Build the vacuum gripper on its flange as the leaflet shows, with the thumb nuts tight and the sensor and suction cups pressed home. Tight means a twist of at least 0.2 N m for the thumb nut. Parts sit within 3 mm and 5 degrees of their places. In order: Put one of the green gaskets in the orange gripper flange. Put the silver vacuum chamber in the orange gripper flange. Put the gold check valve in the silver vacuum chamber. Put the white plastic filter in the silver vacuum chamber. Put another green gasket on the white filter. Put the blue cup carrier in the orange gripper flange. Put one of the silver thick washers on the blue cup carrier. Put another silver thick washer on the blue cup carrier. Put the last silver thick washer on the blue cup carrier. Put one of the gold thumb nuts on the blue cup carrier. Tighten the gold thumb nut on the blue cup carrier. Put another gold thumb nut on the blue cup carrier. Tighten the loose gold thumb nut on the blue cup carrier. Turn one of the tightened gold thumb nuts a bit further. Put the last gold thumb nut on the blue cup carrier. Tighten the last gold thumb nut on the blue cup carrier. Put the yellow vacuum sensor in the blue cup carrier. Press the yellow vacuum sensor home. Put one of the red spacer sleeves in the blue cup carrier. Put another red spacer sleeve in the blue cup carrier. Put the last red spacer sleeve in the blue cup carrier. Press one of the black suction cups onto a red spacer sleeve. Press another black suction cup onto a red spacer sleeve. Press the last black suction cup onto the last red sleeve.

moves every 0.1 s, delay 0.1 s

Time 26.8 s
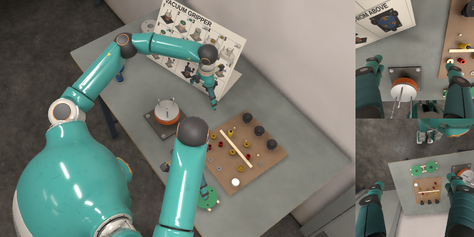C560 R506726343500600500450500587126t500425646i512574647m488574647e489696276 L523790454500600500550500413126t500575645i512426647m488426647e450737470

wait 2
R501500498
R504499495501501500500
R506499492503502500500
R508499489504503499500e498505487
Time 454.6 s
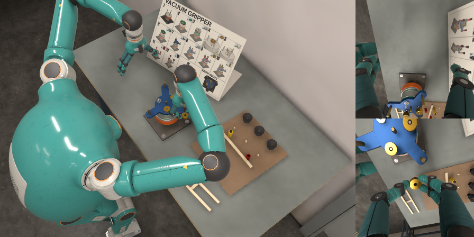C560 R503777422501600500593500538017t500482645i512515647m488517647e523730350 L456781486499600500582501557126t500584640i512417641m488417641e394727526

R487499511500496500500
R487500511500496500500
R487500511500496500500
R487499512501497500500
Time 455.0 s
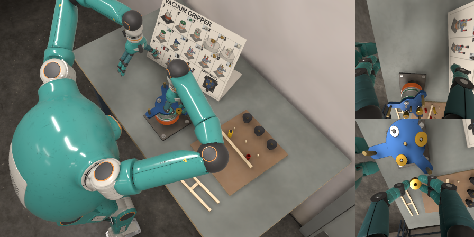C560 R497777426500600499590500543017t500482645i512515647m488517647e522729357 L456781486499600500582501557126t500584640i512417641m488417641e394727526

R487500512501497500500
R487500511500496500500
R487500511500496500500
R487500511500497500500e495495514
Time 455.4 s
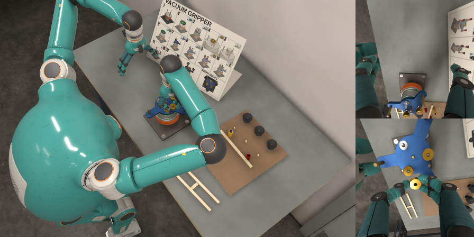C560 R491777431501600500588500548017t500482645i512515647m488517647e521729363 L456781486499600500582501557126t500584640i512417641m488417641e394727526

R488500511500497500500
R488500512500496500500
R488503511500496500500
R488500512500496500500
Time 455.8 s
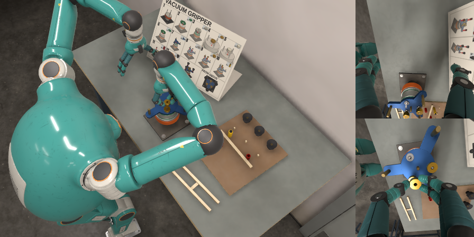C560 R486777436500600499585500553017t500482645i512515647m488517647e519728370 L456781486499600500582501557126t500584640i512417641m488417641e393725526

R488501512500496500500
R488502512
R490504511501499500500
R491504510501499500500
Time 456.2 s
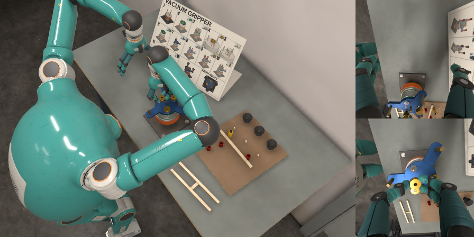C560 R481778442501600500583500556017t500482645i512515647m488517647e517728377 L456781486499600500582501557126t500584640i512417641m488417641e393725526

R493504508500499500500
R496503506
R498501503
hold
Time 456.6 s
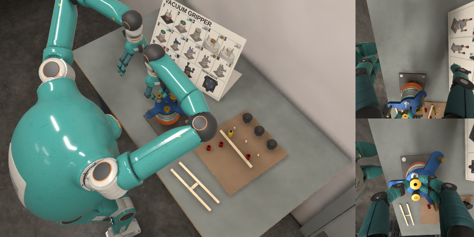C560 R478780445501600500582500557017t500482645i512515647m488517647e516729381 L456781486499600500582501557126t500584640i512417641m488417641e393725526

R500500500
hold
hold
R499501500503500500500
R497503500505500500500
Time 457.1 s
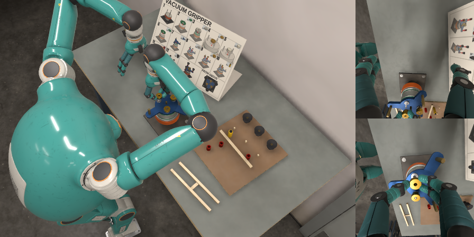C560 R478780445501600500582499557017t500482645i512515647m488517647e515729381 L456781486499600500582501557126t500584640i512417641m488417641e393725526

R498502500504500500500
hold
R500500500
hold
hold
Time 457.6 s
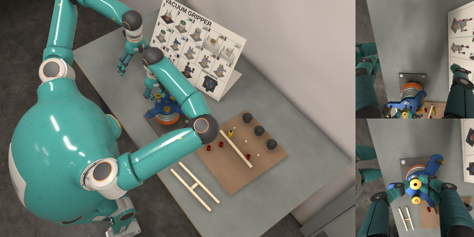C560 R478780445501600505582496557017t500482645i512515647m488517647e516729379 L456781486499600500582501557126t500584640i512417641m488417641e393725526

R500501500
R500502500
R500502500
R500502500
R500503500
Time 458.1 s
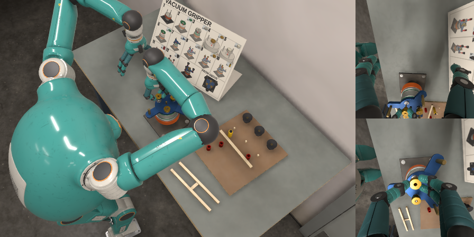C560 R478781445501600505582496557017t500482645i512515647m488517647e517730379 L456781486499600500582501557126t500584640i512417641m488417641e393725526

R500503500
R500503500
R500503500
R500503500
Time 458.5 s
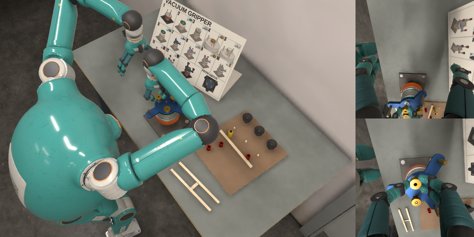C560 R478783445501600505582496557017t500482645i512515647m488517647e517730379 L456781486499600500582501557126t500584640i512417641m488417641e393725526

R500503500
R500503500
R500502500
R500501500
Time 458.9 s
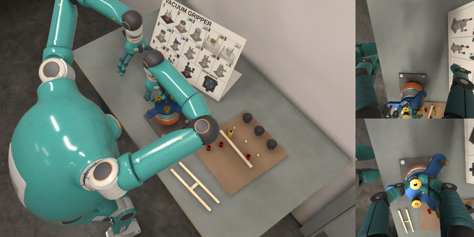C560 R478784445501600505582497557017t500482645i512515647m488516647e517731379 L456781486499600500582501557126t500584640i512417641m488417641e393725526

hold
hold
R500500500498505500500
R500500500497510501500
R500501501497511501500
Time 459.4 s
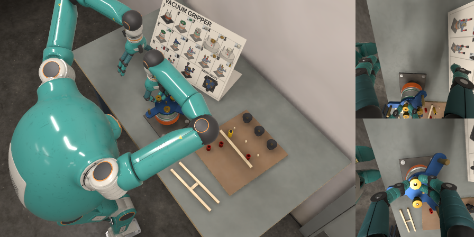C560 R478784445501600503585498553017t500482645i512515647m488517647e517731380 L456781486499600500582501557126t500584640i512417641m488417641e393725526

R500501500497513501500e497494504
R500500500498520501500 Le500503501
R500500500499528500500e498494500
R500499500500538500500
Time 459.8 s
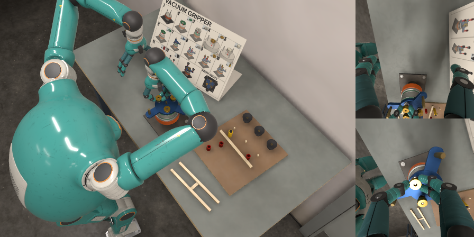C560 R478784445500600500595500530017t500482645i512515647m488517647e516729381 L456781486499600500582501557126t500584640i512417641m488417641e394728526

R500502500500546501500
R500500501499550500500
R500501501499551500500e495487499
R500501500500551500500
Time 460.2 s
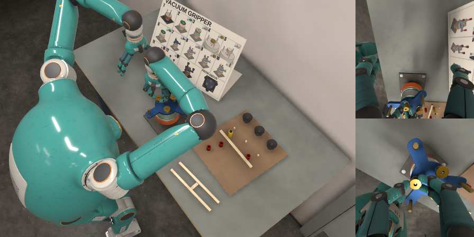C560 R477784445500600500596500472017t500482645i512515647m488517646e515726381 L456781486499600500582501557126t500584640i512417641m488417641e394727526

R500501500500551500500
R500501500500551500500
R500501501500551500500e494487498
R500501500500550500500
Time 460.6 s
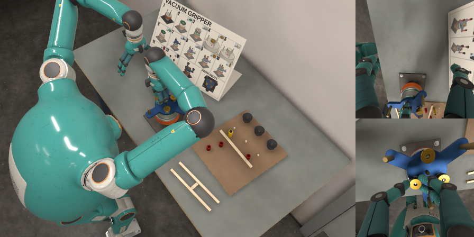C560 R478784446499600500543500410017t500482645i512515647m488517646e513721380 L456781486499600500582501557126t500584640i512417641m488417641e394726526

R500501500500551500500
R500501500500551500500
R500501500500551500500i500494498e492485499
R500501501500551500500
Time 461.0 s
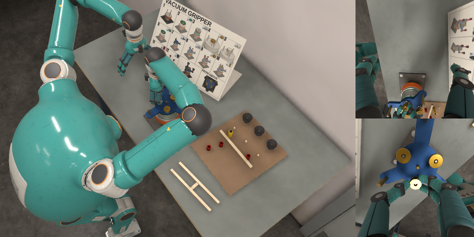C560 R478784446499600500469500405016t500483645i512516647m488517646e510715379 L456781486499600500582501557126t500584640i512417641m488417641e394727526

R500501501500551500500
R500501501500551500500
R500500501500550500500
R500501501500551500500e488484500
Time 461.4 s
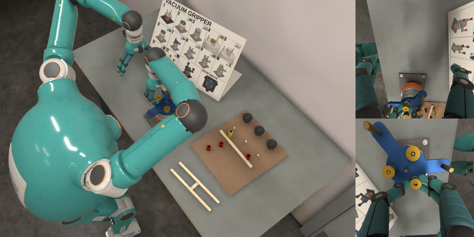C560 R478784446500600500412500452016t500483645i512516647m488517646e507710378 L456781486499600500582501557126t500584640i512417641m488417641e394726526

R500501501500551500500
R500500501500551500500
R500501501500550500500
R500501501500542500500
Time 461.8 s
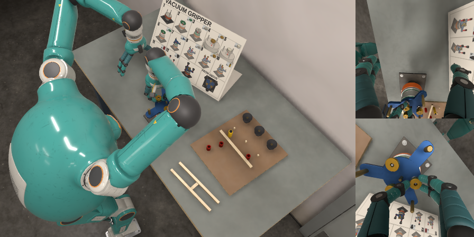C560 R478784445499600500403499526017t500483645i512516647m488517646e502703378 L456781486499600500582501557126t500584640i512417641m488417641e394726526

R500500501500532500500
R500500501500519500500
hold
hold
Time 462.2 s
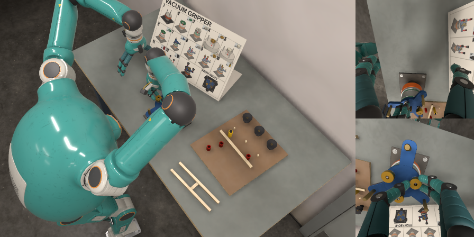C560 R478784445499600500421500562017t500482645i512516647m488517646e498699378 L456781486499600500582501557126t500584640i512417641m488417641e394726526

Rt500507497i500495498m500493498
Rt500502499i500498499m500497499
Rt500499500i500501500m500501500
R501501501t500498500i500503500m500502500
Rt500497500i500504500m500504500
hold
Ri500502500
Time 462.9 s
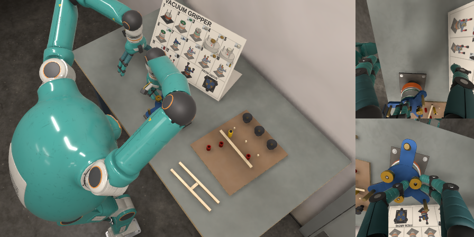C560 R479785445499600500421500561023t500479645i512519647m488520646e498699378 L456781486499600500582501557126t500584640i512417641m488417641e394726526

Ri500503500
R500499500i500502500
R500498500
R500496500
R500495500t500499500
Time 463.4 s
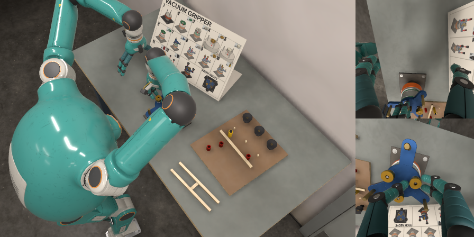C560 R479784445500600500421500561026t500478645i512522647m488521646e498699378 L456781486499600500582501557126t500584640i512417641m488417641e394726526

R500496500500498500500
R500498500500487500500
R500499500500474500500
R500500501500461500500e508509500
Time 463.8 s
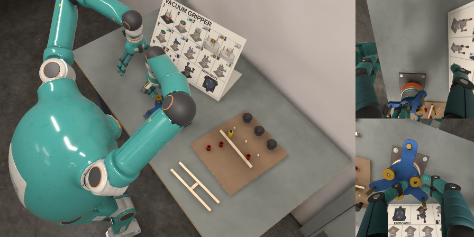C560 R479782445500600500416500555027t500478645i512522647m488521646e499699378 L456781486499600500582501557126t500584640i512417641m488417641e393726526

R500500501500452500500
R500500501500448500500
R500500501500447500500
R500501501500447500500
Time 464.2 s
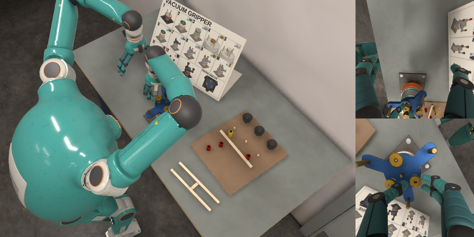C560 R478782446499600500400499492027t500478645i512522647m488521646e503705378 L456781486499600500582501557126t500584640i512417641m488417641e394727526

R500500500501447500500
R499500500501448500500e508512501
R499500500500448500500
R499500501500447500500
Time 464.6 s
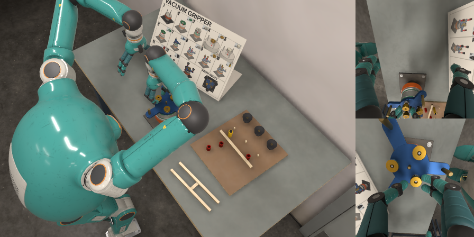C560 R478782446499600500435500424027t500478645i512522647m488521646e508711378 L456781486499600500582501557126t500584640i512417641m488417641e394726526

R500501501500447500500
R499501500500448500500e506512502
R499500499500448500500
R499500500500447500500
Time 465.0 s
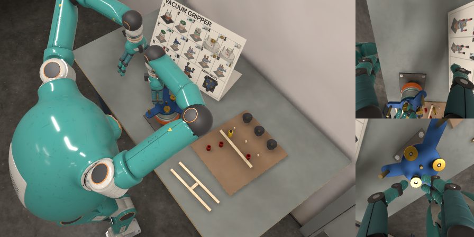C560 R478782446499600500508500400027t500478645i512522647m488521646e511717379 L456781486499600500582501557126t500584640i512417641m488417641e394726526

R499500500500447500500
R500500500500448500500e504510501
R499500499500448500500 Le499499500
R499500499500447500500
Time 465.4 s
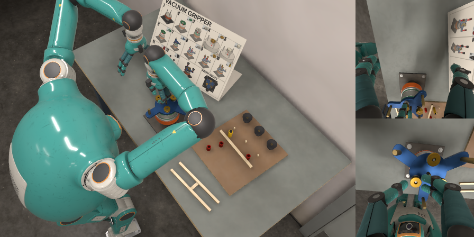C560 R477782446500600500576500435027t500478645i512522647m488521646e513722380 L456781486499600500582501557126t500584640i512417641m488417641e394727526

R499498500501447500500
R501504498500447501500
R501500499500447500500
R501500499500448500500
